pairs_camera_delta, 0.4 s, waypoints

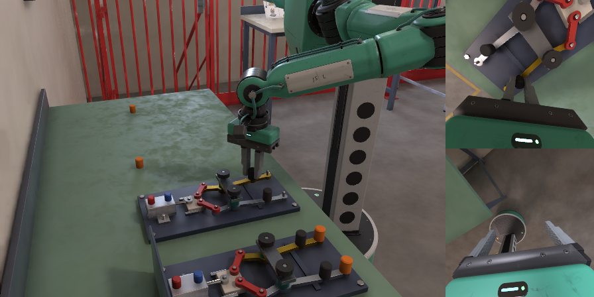R -86 -576 1632, 1 88 47, 3 -47 88, 110. L 70 54 945, 1 88 47, -84 -24 48, 19. Base. Camera 1397, 0 -88 -47

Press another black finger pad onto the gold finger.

R: position x=+0 y=+0 z=+1 rotation rx=-0.1 ry=+0.0 rz=+0.0 | L: position x=+0 y=+2 z=+1 rotation rx=+0.0 ry=-0.1 rz=+0.3 grip=+15 | base forward=+0 left=+0 turn_left=+0.0
